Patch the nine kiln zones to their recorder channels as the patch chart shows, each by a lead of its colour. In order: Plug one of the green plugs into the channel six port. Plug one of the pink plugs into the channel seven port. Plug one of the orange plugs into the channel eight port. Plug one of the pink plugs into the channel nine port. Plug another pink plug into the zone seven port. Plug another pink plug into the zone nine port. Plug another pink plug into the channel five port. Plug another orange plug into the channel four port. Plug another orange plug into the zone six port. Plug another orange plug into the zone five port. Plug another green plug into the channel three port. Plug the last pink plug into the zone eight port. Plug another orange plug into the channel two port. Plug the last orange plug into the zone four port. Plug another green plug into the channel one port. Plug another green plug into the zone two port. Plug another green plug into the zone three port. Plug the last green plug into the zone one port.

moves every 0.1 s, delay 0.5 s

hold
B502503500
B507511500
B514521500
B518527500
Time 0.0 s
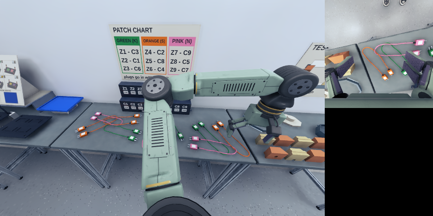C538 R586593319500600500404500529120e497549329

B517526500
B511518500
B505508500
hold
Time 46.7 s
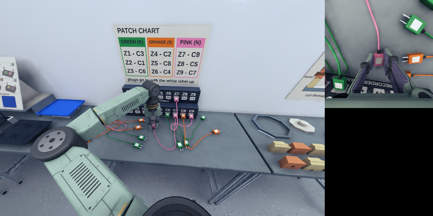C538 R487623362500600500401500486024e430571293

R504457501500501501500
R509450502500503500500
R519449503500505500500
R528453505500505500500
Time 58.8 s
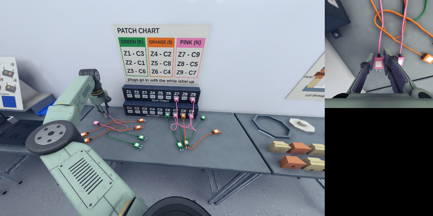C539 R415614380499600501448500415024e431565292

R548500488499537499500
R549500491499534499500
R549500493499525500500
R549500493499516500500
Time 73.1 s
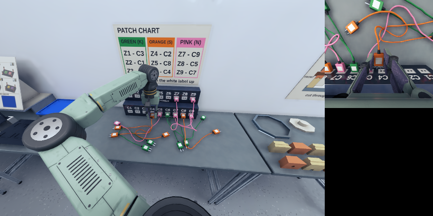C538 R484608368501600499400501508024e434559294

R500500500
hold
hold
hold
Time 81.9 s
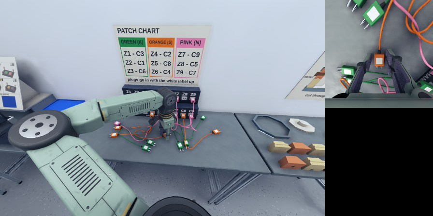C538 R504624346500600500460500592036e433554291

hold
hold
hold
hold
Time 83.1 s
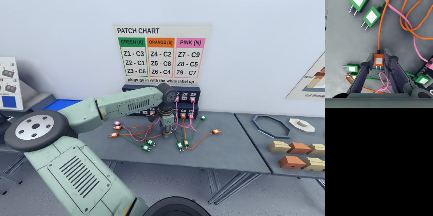C538 R504615345500600500473500596024e433553290

R489487498500546500500e495508496
R488487498500546500500e496496491
R487489498500546500500e496498492
R486490498500545500500e496495489
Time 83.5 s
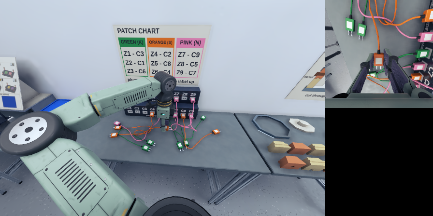C538 R502606345500600500524500597024e432553289

R486490498500545500500e496497490
R486489498500546500500e497491488
R486489499500546500500e497496491
R486490500500546500500e498493490
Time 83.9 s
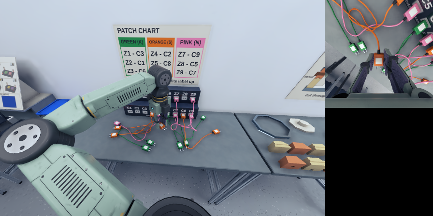C538 R497600344500600500578500562024e430556287

R488489503500546500500e499497495
R491488506500545500500e501494498
R497489510500546500500e504495505
R502491513500546500500e506498511
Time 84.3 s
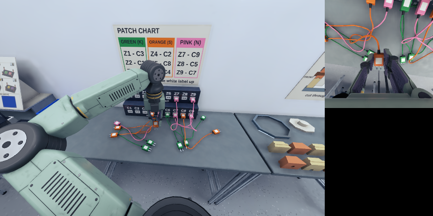C538 R491595343500600499600500494024e428554282

R506493515500546500500e508495513
R508496515500545500500e508498515
R509497514500545500500e508500515
R510498513500545499500e509498513
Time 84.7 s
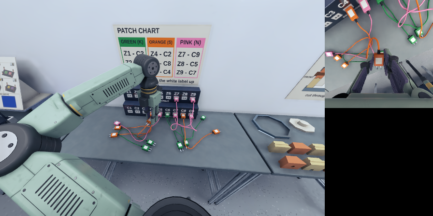C538 R487591345500600499580499441024e428553280

R511497514501546499500e509500515
R511497513501545500500e509504517
R511498514501545500500e510498514
R511499514500546500500e511498514
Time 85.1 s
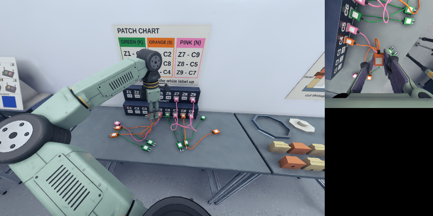C538 R490588352500600499519499402024e432552287

R511497514500546499500e511499514
R511498514500546499500e511497512
R511498515501545500500e512498514
R513497516501545500500
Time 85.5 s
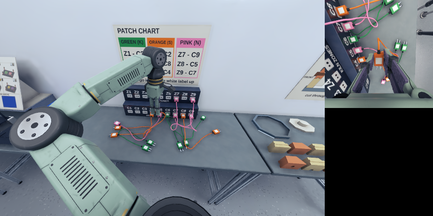C538 R494587357500600499455499411024e436551294

R517498523501542500500
R521500529500535500500e525495523
R520506533500522500500e526492520
R516511532
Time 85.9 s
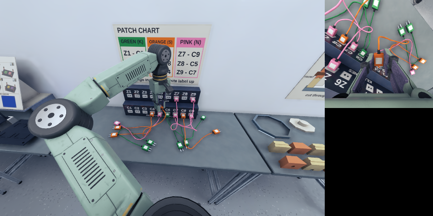C538 R499586363500600499410500457024e441551300

R509515525501502500500
R503513516
R500507507
R500503502
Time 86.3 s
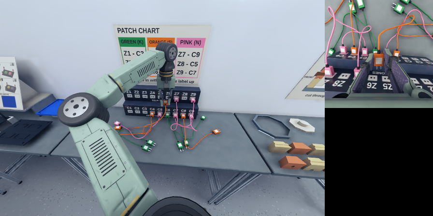C538 R506587375500600498400500506024e450551309

hold
hold
hold
hold
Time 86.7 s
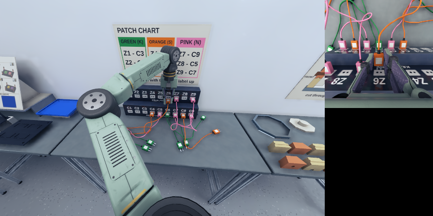C538 R508591382500600499400500508024e455553314

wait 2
R500499502501501500500
R500498504
R500498506
R500499507
R500500509
R501500509
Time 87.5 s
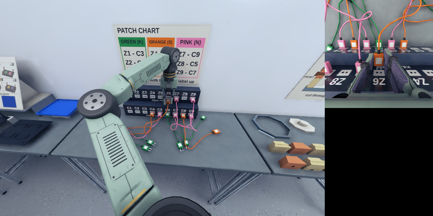C538 R509592382500600499400500507024e455553314

R501500510
R501500511
R501500511
R501500511502500499500
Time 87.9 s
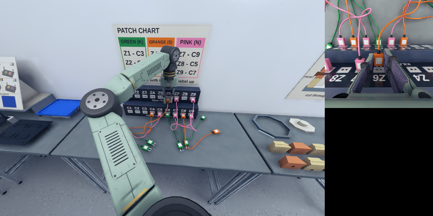C538 R508591385500600500400500508024e457553315

R501500509
hold
hold
R500500502
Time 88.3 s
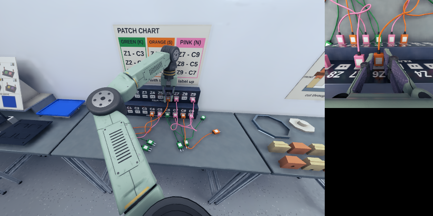C538 R509591389500600499400500508024e459553318

R500500499
R500500498
hold
hold
R500499500499500500512
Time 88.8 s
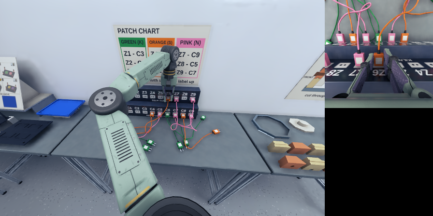C538 R509591389500600498400500508024e460553318

R500499501
hold
hold
hold
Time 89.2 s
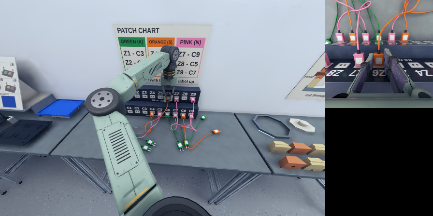C539 R509591388500600501400500508024e458553316

hold
hold
hold
R504488495500501500500
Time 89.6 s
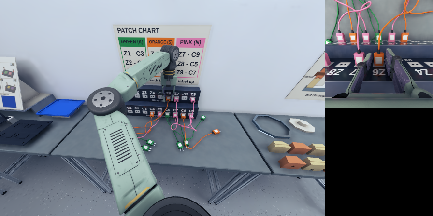C538 R509591389500600500400500508036e459553317

R510477488500503500500
R526478480501510500500
R541490476501517500500
R550498474500522501500
R553500473499525501500
R554501472499527500500
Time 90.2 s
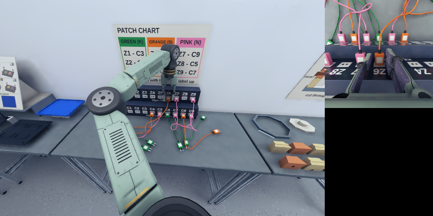C539 R511586386501600500401501510036e459551316

R552502472500526499500
R552503472500527500500
R552505473500527500500
R549514475499526500500
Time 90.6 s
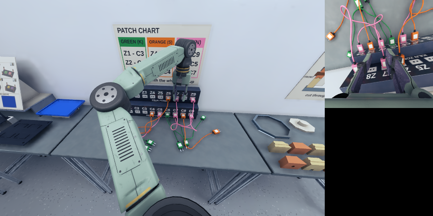C538 R530584376499600501408499538036e465549319

R545524477499525500500e524510512
R540535480500521499500
R535540482500515499500
R529540485500510499500
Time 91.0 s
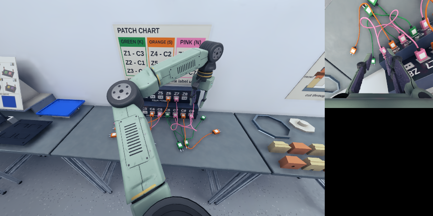C538 R549585366499600501426499567036e472550323

R524535488500508500500
R517527491500509500500
R511519494500511500500
R505510497500508499500
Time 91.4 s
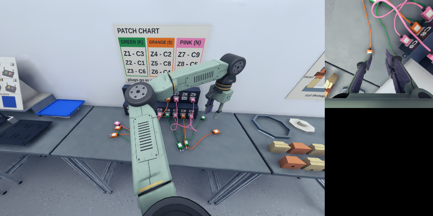C538 R569598356500600500454499589036e485556330

R502503499
hold
hold
R499510501500499500500
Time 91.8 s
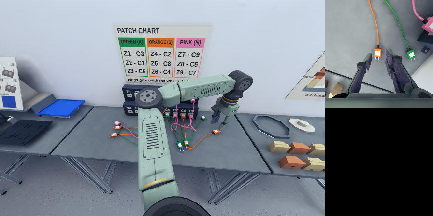C538 R577610352499600500466499594036e490562332

R499520501499499500500
R499525501499499500500
R500522501
R500518500
R500512500
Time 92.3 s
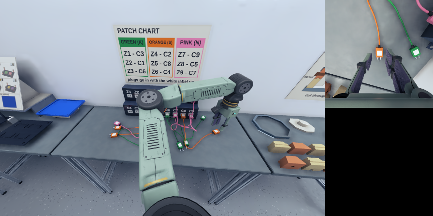C538 R577611352500600501469499595036e490563333

R500506500
R499503500
hold
hold
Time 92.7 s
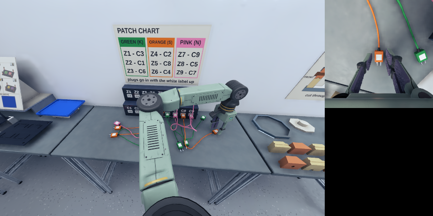C538 R577620352500600500468500595036e489567333

R500500500500500500464
hold
hold
hold
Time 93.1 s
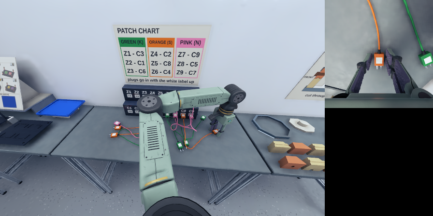C538 R577624352500600500468500595036e489569333

hold
hold
hold
hold
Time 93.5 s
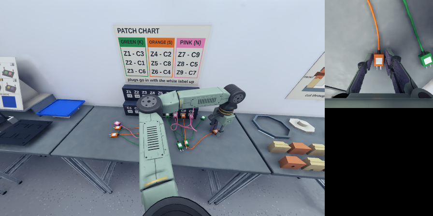C538 R577624352500600500468500595026e489569333

hold
hold
R500486500500495500500
R500471500500491500500
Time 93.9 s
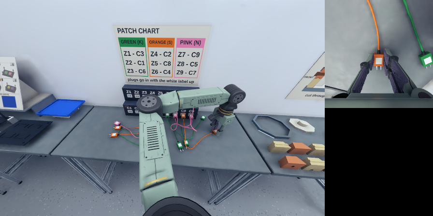C538 R577624352500600500468500595024e489569333

R496456502500492500500
R490449503500494500500
R480450507500489500500
R470454509500482500500
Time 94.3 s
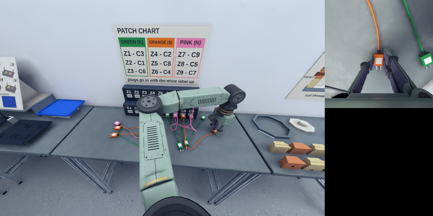C539 R577622352500600500465500594024e489568333

R460462512499478500500
R454468514499476501500
R451478516500476501500
R448484516500476501500
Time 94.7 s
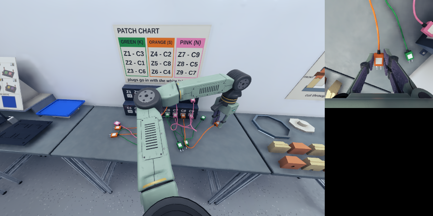C538 R573602354500600500453500588024e487558331

R446490517500477500500
R446492517500477500500
R444494517500476501500
R444496517500476501500e472495479
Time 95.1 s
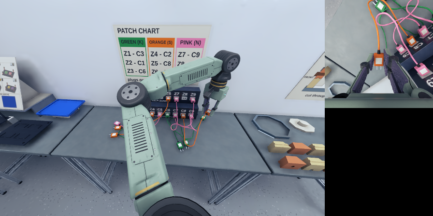C538 R557590358500600500430500571024e478553326

R445498517500477501500e475496480
R445499517500479500500e477497481
R445500518500485500500e479502484
R447502519500490500500
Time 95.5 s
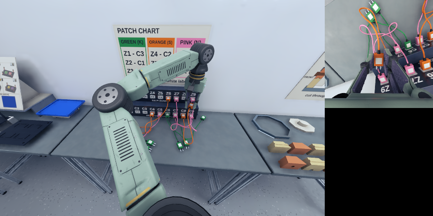C538 R532585366500600500408500540024e460550317

R459509521500495501500
R473515523
R488517519
R497514514
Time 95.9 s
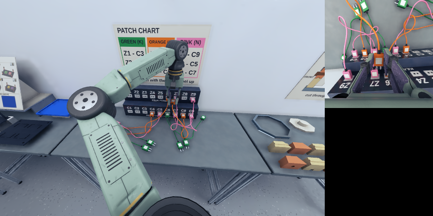C538 R509584373501600500401501512024e450549309

R501507507
hold
R500500500
hold
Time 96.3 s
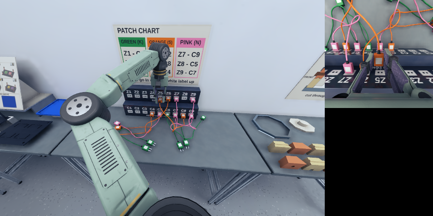C539 R496589381500600499400500507024e448553309

hold
R501501502
R501501504500500499500
R501501506
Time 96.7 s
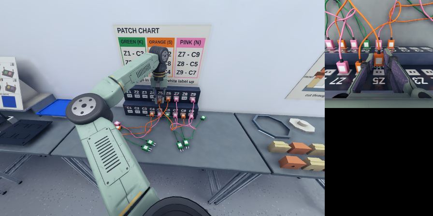C538 R496591383500600500400500508024e449554310

R501500508
R501500509
R501500509
R501500510
R501501511
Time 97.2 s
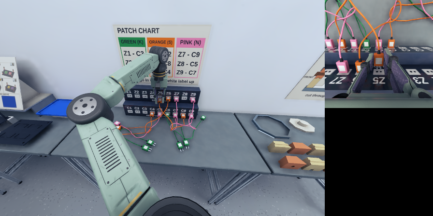C538 R496591384500600500400500507024e450554311

R501501511
R501501512
hold
hold
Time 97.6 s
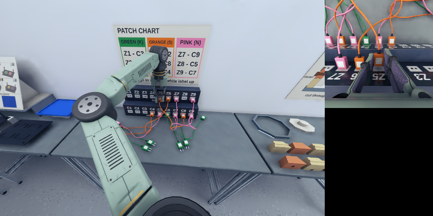C538 R496591387501600499400501507024e452554312

hold
R501501503
R500501499
R500501498
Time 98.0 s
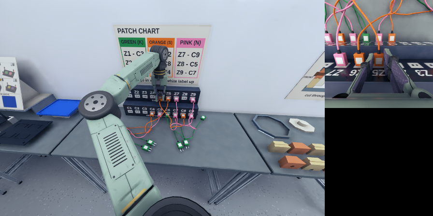C538 R496591390500600498400501507024e455555315

hold
hold
R500500500499500500512
R500500501
hold
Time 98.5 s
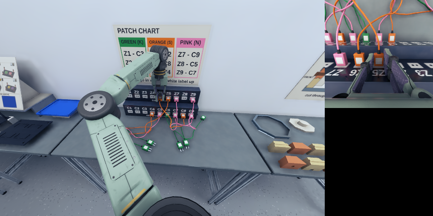C538 R496591389500600500400500507024e454554314

hold
hold
hold
hold
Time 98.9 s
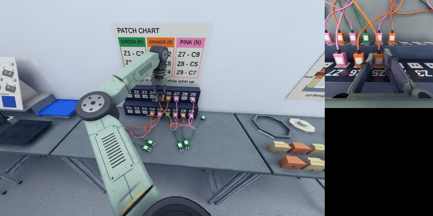C538 R496591389500600500400500507024e453554313

R502488493500494500500
R504477484500487500500
R508478476501473500500
R511490472500460500500
R513498473500454500500
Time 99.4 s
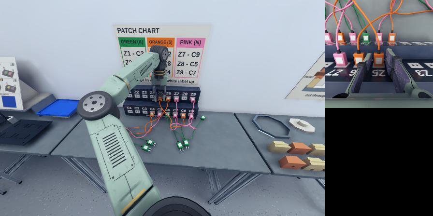C538 R496591389500600500400500507036e454554314

R513501473500452500500
R512502474499452499500e493483483
R512504475499452499500e494485484
R512506475499452499500e492497490
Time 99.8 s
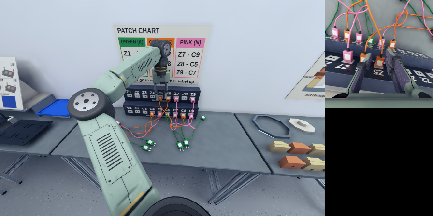C538 R499584382500600501402500480036e452550311

R512508476500453499500e492502493
R511510476500452499500e491506495
R511511477499453500500e493503495
R510512477499453500500e493506496
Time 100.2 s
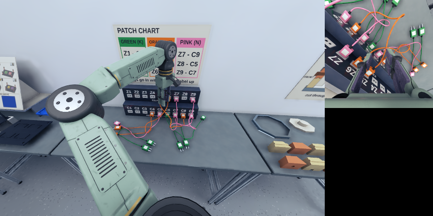C538 R505585370500600501444501417036e448542302

R510513478499453500500e494504495
R511513477500452499500e494507497
R511513477500451499500e495503496
R511514477500451499500e495506498
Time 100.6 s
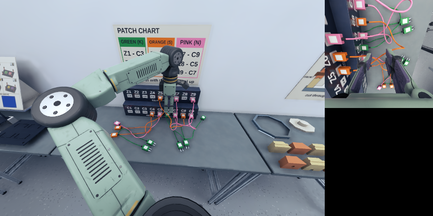C538 R510589360500600501509501400036e444544299

R510514477499451500500e496503498
R511514478499452499500e497506500
R511514477500453499500e497503498
R512517474500456499500e497509501
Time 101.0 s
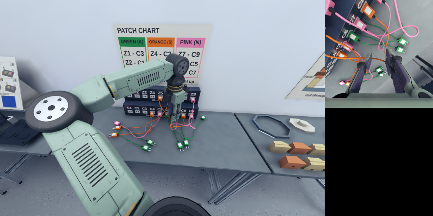C538 R514594352500600501563501422036e442545298

R512519474499463500500e498505501
R510521479499476500500
R506518486499489500500
R503511493
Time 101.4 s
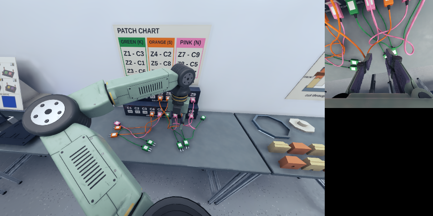C538 R518600342500600501598500481036e441547297

hold
hold
hold
R501502490500500500497
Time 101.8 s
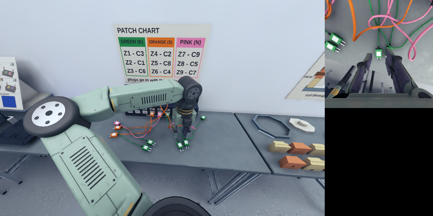C538 R523608332499600500597501526036e440548297

R502506480
R503512475
R503518477
R502523485
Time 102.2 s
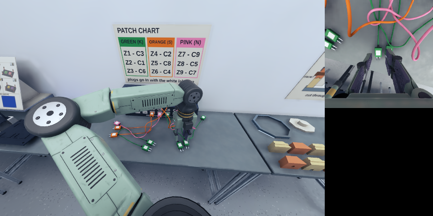C538 R523609332500600500597500526036e440549297

R501525494
R500519499500500499500
R500513500
R500506500
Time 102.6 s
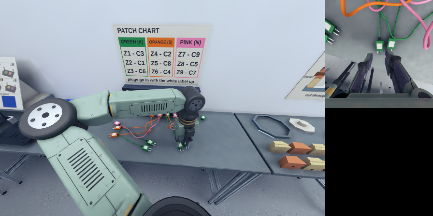C538 R524614323500600500596500526033e438549296

R500502501
R499500505
R497500510
R497500512
